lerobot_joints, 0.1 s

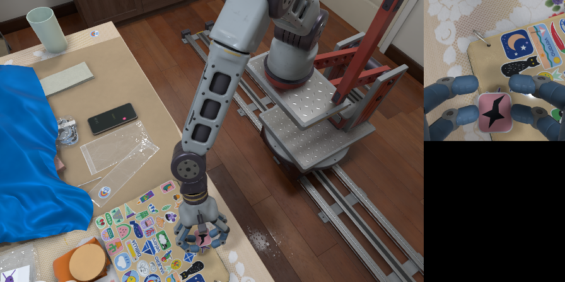R joints -26 42 101 60 27 -10, 854 376 61, 15 51 -85, 96 -28 0, 29, tips 18 -23 131, 18 22 130, -18 25 131, -18 -25 131. Torso joints 344. Camera 931 542 850, -27 -46 -85, -87 50 0
{"j1.pos": -25.9, "j2.pos": 42.1, "j3.pos": 101.2, "j4.pos": 60.2, "j5.pos": 26.7, "j6.pos": -10.4, "grip.pos": 23, "thumb_x.pos": 18.4, "thumb_y.pos": -23.0, "thumb_z.pos": 131.0, "index_x.pos": 18.4, "index_y.pos": 22.2, "index_z.pos": 130.3, "middle_x.pos": -18.4, "middle_y.pos": 24.9, "middle_z.pos": 131.2, "ring_x.pos": -18.4, "ring_y.pos": -25.0, "ring_z.pos": 131.1, "t1.pos": 344.1}

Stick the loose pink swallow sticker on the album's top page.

{"j1.pos": -27.2, "j2.pos": 45.7, "j3.pos": 95.5, "j4.pos": 59.2, "j5.pos": 32.2, "j6.pos": -15.2, "grip.pos": 23, "thumb_x.pos": 18.4, "thumb_y.pos": -22.9, "thumb_z.pos": 131.0, "index_x.pos": 18.4, "index_y.pos": 22.5, "index_z.pos": 130.4, "middle_x.pos": -18.4, "middle_y.pos": 7.9, "middle_z.pos": 122.2, "ring_x.pos": -18.4, "ring_y.pos": -8.0, "ring_z.pos": 123.1, "t1.pos": 344.1}
